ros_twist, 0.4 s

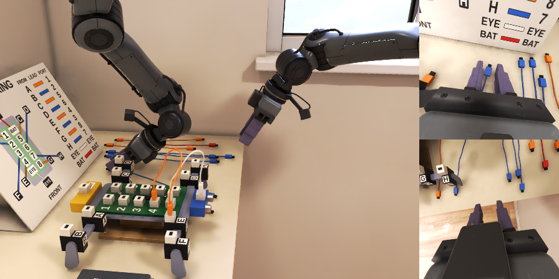R 396 50 114, -1 50 -87, 100 2 0, 32. L 381 401 23, -2 81 -58, 100 2 0, 27. Base. Camera -565 11 504, 91 13 -38, 14 -99 0

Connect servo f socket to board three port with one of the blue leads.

right_twist: {linear: {x: 0.000, y: 0.000, z: 0.000}, angular: {x: 0.00, y: 0.00, z: 0.00}}
right_gripper: {position: 0.032}
left_twist: {linear: {x: 0.000, y: -0.003, z: -0.001}, angular: {x: 0.20, y: 0.00, z: 0.00}}
left_gripper: {position: 0.027}
cmd_vel: {linear: {x: 0.000, y: 0.000}, angular: {z: 0.000}}
